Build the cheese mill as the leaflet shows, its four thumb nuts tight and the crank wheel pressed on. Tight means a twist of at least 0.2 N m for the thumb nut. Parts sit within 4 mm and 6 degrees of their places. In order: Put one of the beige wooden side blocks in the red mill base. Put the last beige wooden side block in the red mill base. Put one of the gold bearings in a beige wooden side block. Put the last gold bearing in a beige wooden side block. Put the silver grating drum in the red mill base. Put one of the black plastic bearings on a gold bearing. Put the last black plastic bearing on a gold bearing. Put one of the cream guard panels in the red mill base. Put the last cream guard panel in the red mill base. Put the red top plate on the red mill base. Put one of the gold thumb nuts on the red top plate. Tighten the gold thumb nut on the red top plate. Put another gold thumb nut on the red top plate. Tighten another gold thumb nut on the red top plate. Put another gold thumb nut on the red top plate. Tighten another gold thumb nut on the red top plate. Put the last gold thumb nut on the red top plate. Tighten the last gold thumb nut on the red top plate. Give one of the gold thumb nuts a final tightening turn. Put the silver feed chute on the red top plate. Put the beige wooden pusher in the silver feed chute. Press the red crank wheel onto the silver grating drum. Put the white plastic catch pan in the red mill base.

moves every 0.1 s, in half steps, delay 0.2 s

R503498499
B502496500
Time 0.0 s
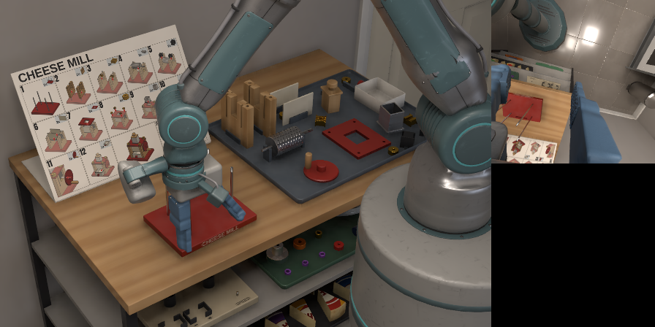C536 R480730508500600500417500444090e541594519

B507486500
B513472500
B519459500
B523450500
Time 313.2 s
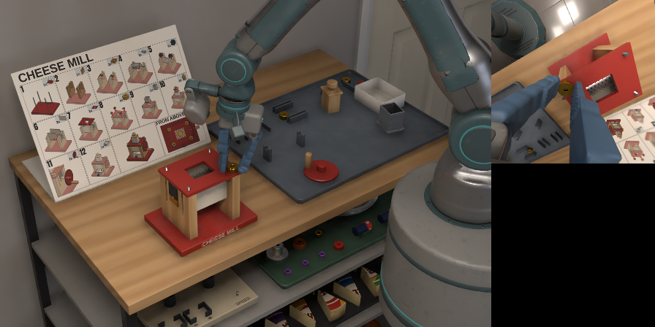C536 R494755595490599502403490521024e563620578

R501498497500488500500
hold
hold
hold
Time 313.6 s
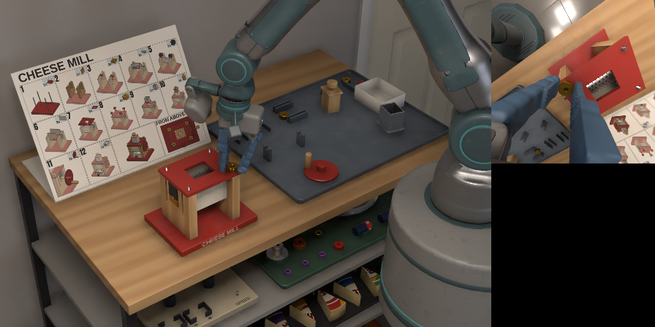C536 R494755596490600502403490523024e562620578

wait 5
R502498499500502500500
R502498501500516500500
R505498503500532500500
R505496503501540502500
R505496502501540502500
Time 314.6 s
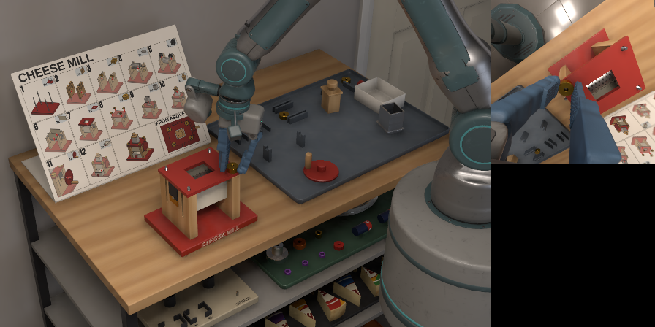C536 R494755596491600503405490529024e562620577

R504498503500532500500
R505498502500522500500
R504498502500516500500
R504498499500514500500
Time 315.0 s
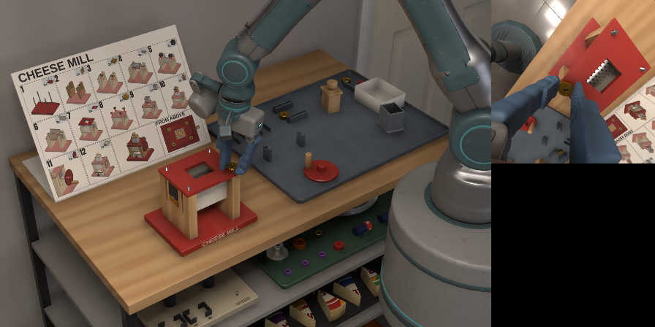C536 R494754596491599505415490551024e562620577

R504498499500514500500
R504498499500516500500
R506498501500526500500
R507498502500536500500
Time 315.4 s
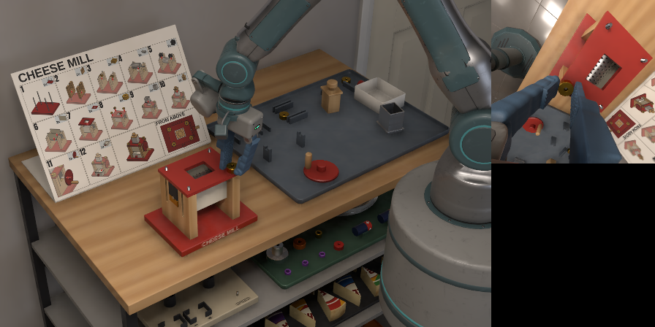C536 R495754597491599506420490559024e562620577

R508498503500540500500
R507498501500538500500
R507498501500526500500
hold
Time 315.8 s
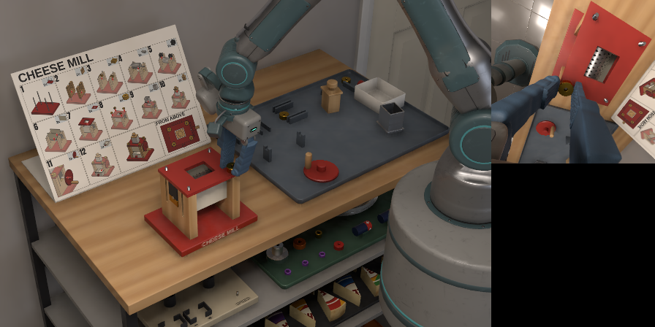C536 R495754597493599508437490577024e562620577

hold
R503498499
hold
hold
R503498499
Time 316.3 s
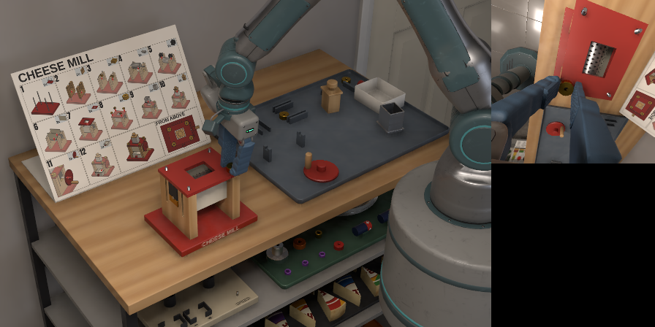C536 R496754597494600508444490582023e562620577

R503498499502500501514
R503500499502500501511
hold
hold
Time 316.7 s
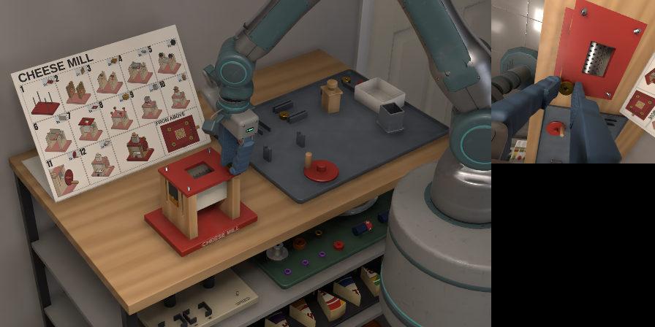C536 R495754597494599508444490582039e562620576

hold
R502500501
R501500506500498500500
R498500503500488500500
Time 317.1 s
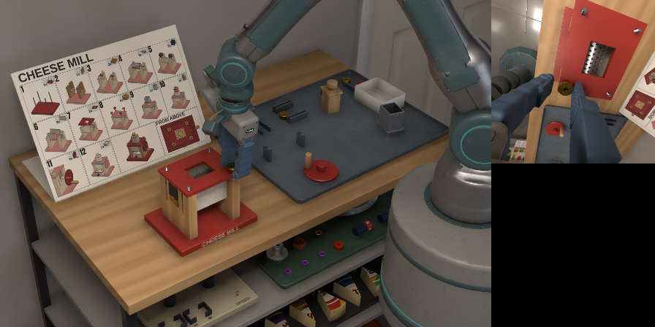C536 R495754597494599508444490582034e562620577

R497498501500472500500
R498498496500464500500
R496498495500462500500
R497498495500462500500
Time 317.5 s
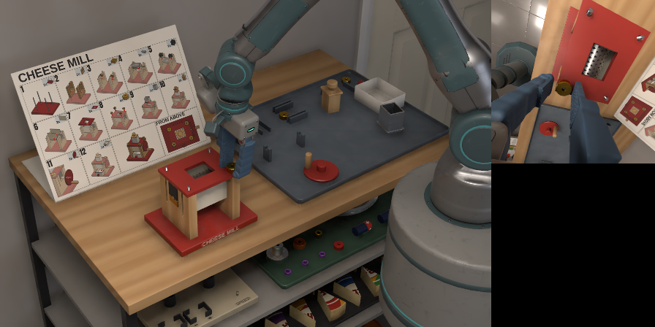C536 R495755598493599507431490572034e562620577

R497498494499462501500
R499498496500462503500
R499496496501462502500
R498496494500462500500
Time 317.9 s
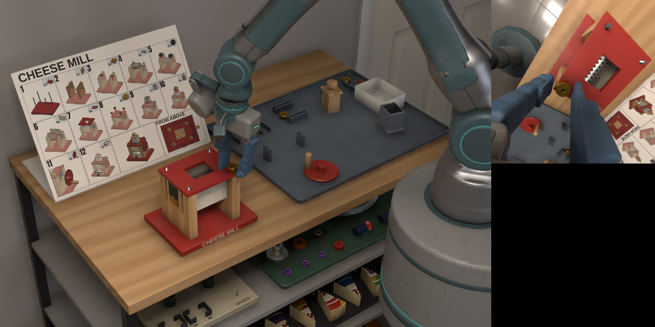C536 R493755597491599505414490550034e562620577

R498498492500462500500
R501500493500462500500
R502498493500462500500
R504498493500462500500
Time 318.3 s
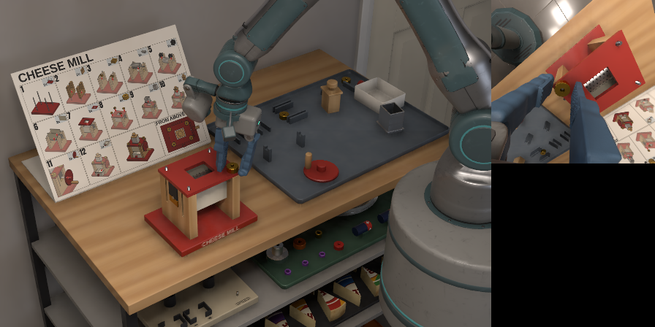C536 R493755595490599503404490524034e562620577

R505498493500462500500
R507498493498462500500
R508498493498464502500
R508498496500474502500
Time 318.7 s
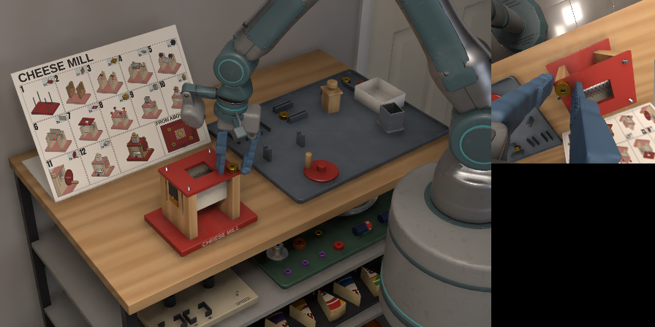C536 R493755594490599500401490497034e562620578

hold
hold
hold
hold
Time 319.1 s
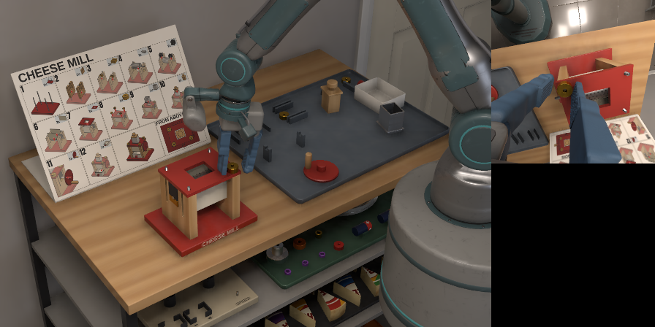C536 R494755594489599498402489486034e562620578

hold
hold
R504498498500500500492
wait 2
R504498498
R504498498500500500474
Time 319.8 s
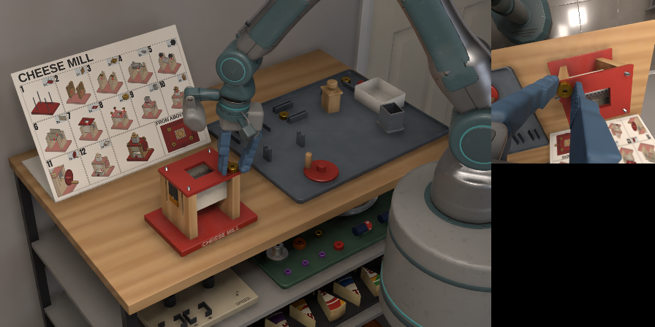C536 R494755594489599498402489485026e562620578

hold
hold
hold
hold
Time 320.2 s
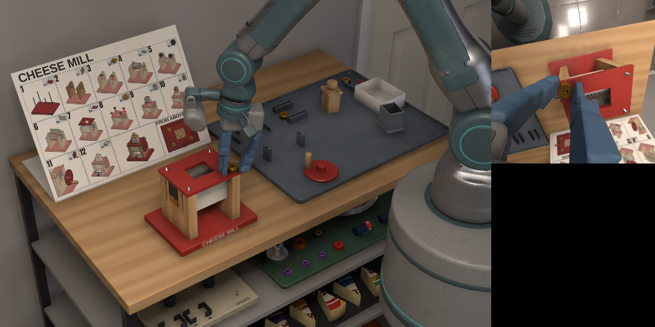C536 R494755594489599498402489485024e562620578

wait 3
R502498500500506500500
R502498500500514500500
R502498502500518500500
R502500502500518500500
R502500500500514500500
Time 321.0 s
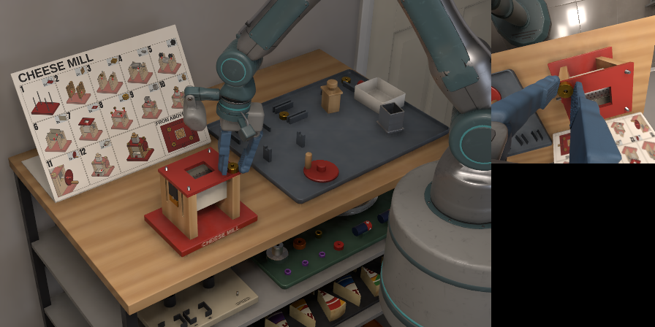C536 R494755594489599499401489492024e562620578

R502500500500510500500
hold
R502498500500506502500
R502498500500508502500
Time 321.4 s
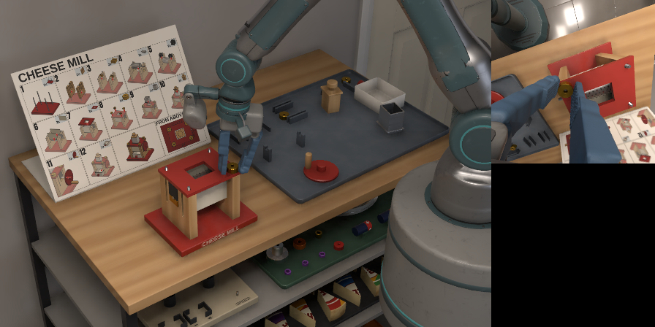C536 R494755594490599500401490499024e562620578

R502498500500508500500
R502498500500506500500
R502498500500506500500
R502498500500506502500
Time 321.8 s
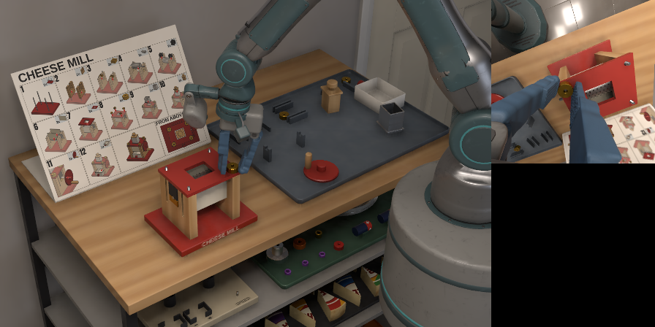C536 R494755594490599500401490503024e562620578

R502498500500508502500
hold
R502498500500508500500
R502498502500512500500
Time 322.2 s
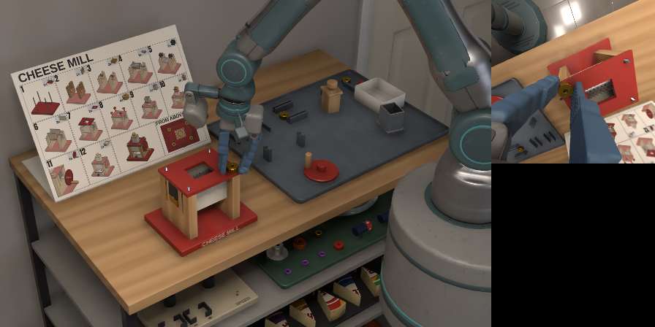C536 R494755594489599501401489507025e562620578

R502500502500516500500
R502500502500516500500
R502500502500516500500
R502498502500518502500
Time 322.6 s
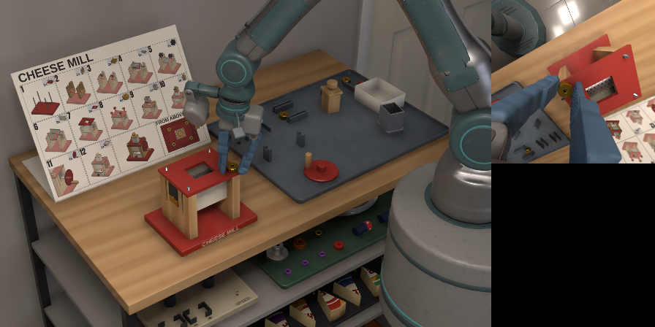C536 R494755595490599502402490516025e562620577

R502498501500518502500
R502498501501518502500
R502498501500516500500
R503498501500516500500
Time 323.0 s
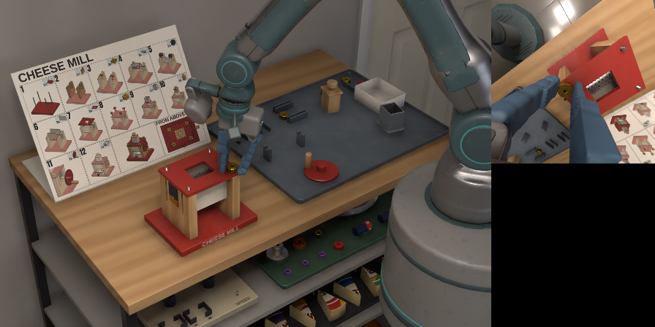C536 R494755595490599503405489529024e562620577

R503500501500516500500
R503500501500518500500
R503500501500518500500
R504498503501518502500
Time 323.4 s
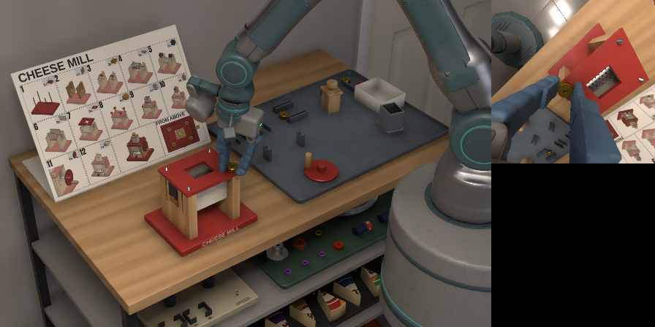C536 R494755596491599504409490539024e562620577

R504498503501516502500
R504498503500514500500
R503500501500510500500
R503500501498508501500
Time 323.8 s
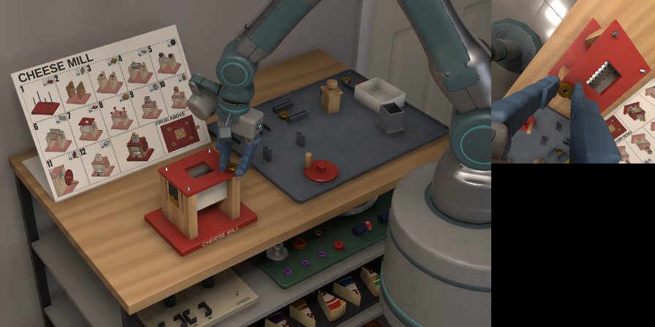C536 R494755596491599505413490549024e562620577

R503498501499506503500
R503498501500506500500
R503498501500506500500
R503498501500506500500
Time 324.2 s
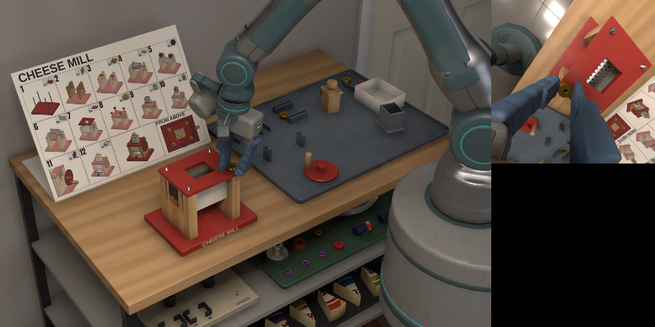C536 R494755596491599505415490552024e562620577

R503498501501508502500
R503498501501508502500
R503500500500506500500
R503500500500506500500
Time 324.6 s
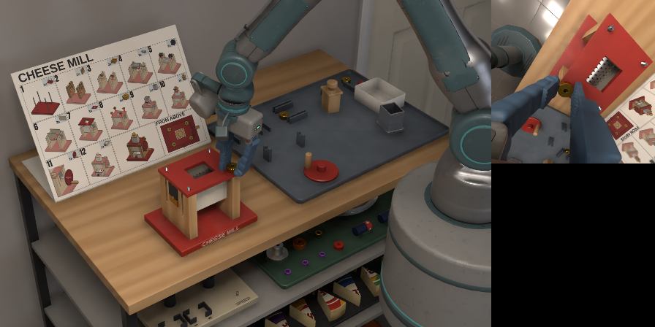C536 R494755596491599506418489556025e562620577

R503500500500508500500
R503498500501512502500
R503498500500514500500
hold
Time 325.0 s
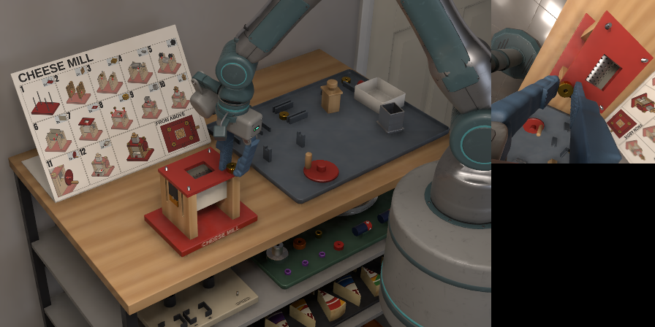C536 R494755596492599506421490560025e562620577

hold
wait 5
R503498500501506501500
R503498500501512501500
R504500502500516500500
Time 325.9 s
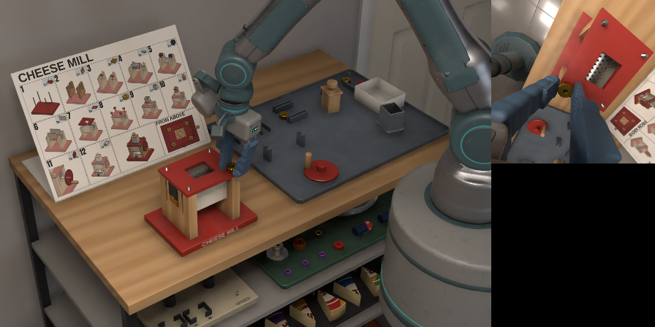C536 R494755596492599506423490563025e562620577

R504500502500514500500
R504500501500510500500
R503500500501508501500
hold
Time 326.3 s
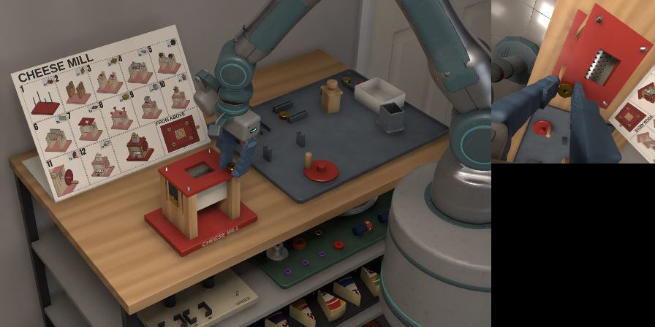C536 R495755597493599507430490571024e562620577

R503500500499504501500
R503500500499504502500
R504498501500506500500
R504498501500508500500
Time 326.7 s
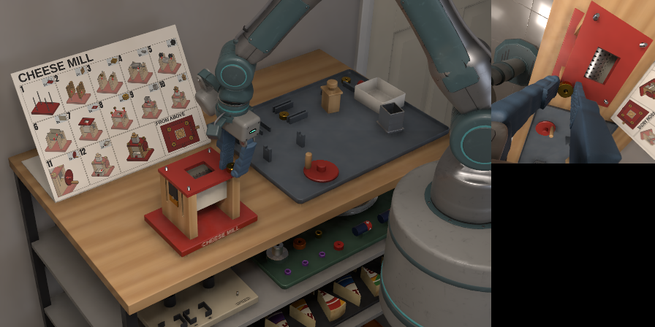C536 R495755597493599507433490573024e562620577

R504498501500512500500
R504498501502514501500
R504498501502514501500
R504498501500514500500
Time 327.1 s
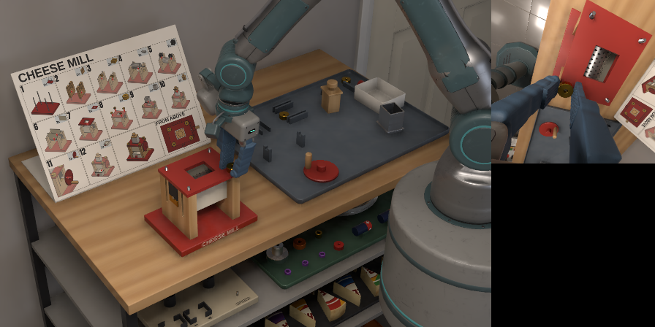C536 R495755597493599508438490577024e562620577

R503498499500514500500
R503498499500512500500
R503498499500500500500
hold
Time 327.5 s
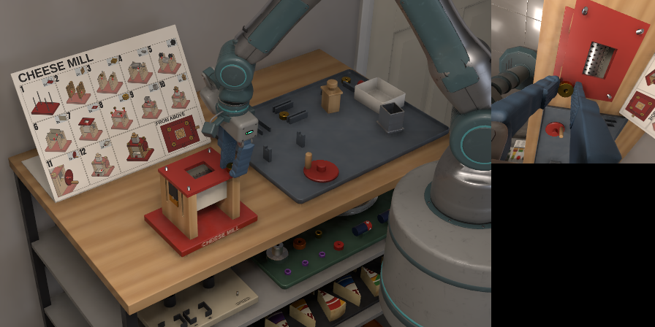C536 R495755597494599509445489583024e561620576

hold
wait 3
R503498499500502500500
R503498499500504500500
hold
